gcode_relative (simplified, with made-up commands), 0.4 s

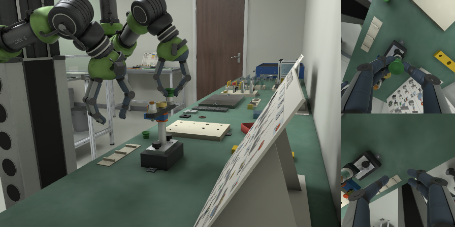R 321 -150 163, 0 0 -100, -50 -87 0, 40, tips 0 -29 145, 12 28 147, -12 28 147. L 397 41 195, -5 -8 -100, 87 49 -8, 13, tips 0 15 144, 12 -15 146, -12 -17 146. Base. Camera 711 -693 313, -39 89 -23, 92 39 -3

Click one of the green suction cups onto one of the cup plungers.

T1 G91 G1 X-0.4 Y0.0 Z0.1 A0.0 B0.0 C0.0 S39.7
T2 G91 G1 X0.0 Y0.0 Z0.0 A0.0 B0.0 C0.0 S20.0
T2 M100 (thumb) 0.0 17.1 5.6
T2 M100 (index) 0.0 -17.1 5.4
T2 M100 (middle) 0.0 -17.2 5.6
